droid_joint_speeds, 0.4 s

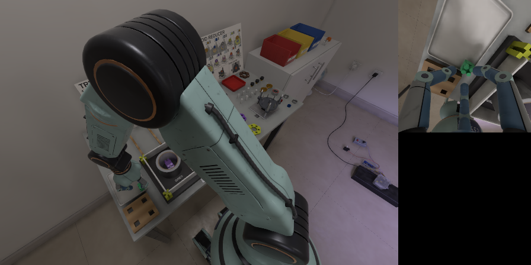R joints -29 27 116 -8 30 126, 365 210 68, 0 0 -100, -1 -100 0, 37, tips 0 -27 147, 23 13 146, -23 13 147. Torso joints 270. Base. Camera 30 163 710, 46 -38 -80, -63 -78 0

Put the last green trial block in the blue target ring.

[0.01, 0.18, 0.00, -0.05, -0.18, 0.05, 0.74, 0.000, 0.000, 0.000, 0.000, 0.000, 0.000, 0.000, 0.000, 0.000, 0.000, 0.000, 0.000, 0.000]
